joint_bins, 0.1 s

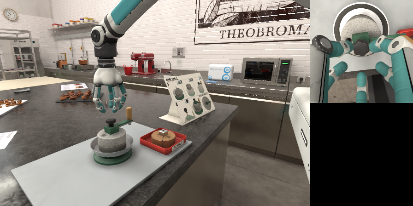R joints 0 48 73 0 59 160, 718 -3 215, 0 0 -100, -94 -33 0, 51, tips 0 -33 147, 32 -11 147, 20 27 146, -19 27 146, -31 -10 147. Torso joints 867. Camera 229 457 411, 51 -82 -27, -85 -53 -1

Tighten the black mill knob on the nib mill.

128 128 128 128 129 127 82 128 128 128 128 128 128 128 128 128 128 128 128 128 128 128 128
